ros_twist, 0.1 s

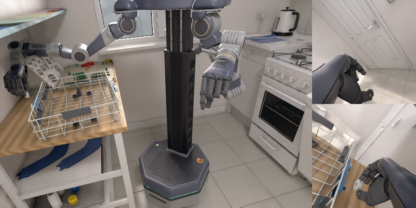R 551 -512 953, 16 20 -97, 70 67 25, 21, tips 15 29 125, 21 65 125, 4 64 125, -12 59 121, -27 61 109. L 442 338 1041, 42 0 -91, -91 0 -42, 24, tips 15 -20 124, 15 -74 126, 6 -43 74, -10 -40 66, -21 -39 59. Base. Camera 924 474 1328, -73 -47 -50, -51 86 -6

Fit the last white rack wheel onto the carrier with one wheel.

right_twist: {linear: {x: -0.014, y: 0.010, z: -0.110}, angular: {x: 0.00, y: 0.00, z: 0.00}}
right_gripper: {position: 0.018}
right_thumb: {thumb_x: 0.000, thumb_y: 0.000, thumb_z: 0.000}
right_index: {index_x: 0.000, index_y: 0.000, index_z: 0.000}
right_middle: {middle_x: 0.000, middle_y: 0.000, middle_z: 0.000}
right_ring: {ring_x: 0.000, ring_y: 0.000, ring_z: 0.000}
right_little: {little_x: 0.000, little_y: 0.000, little_z: 0.000}
left_twist: {linear: {x: 0.000, y: 0.000, z: 0.000}, angular: {x: 0.00, y: 0.00, z: 0.00}}
left_gripper: {position: 0.023}
left_thumb: {thumb_x: 0.000, thumb_y: 0.000, thumb_z: 0.000}
left_index: {index_x: 0.000, index_y: 0.000, index_z: 0.000}
left_middle: {middle_x: 0.000, middle_y: 0.000, middle_z: 0.000}
left_ring: {ring_x: 0.000, ring_y: 0.000, ring_z: 0.000}
left_little: {little_x: 0.000, little_y: 0.000, little_z: 0.000}
cmd_vel: {linear: {x: 0.000, y: 0.000}, angular: {z: 0.00}}
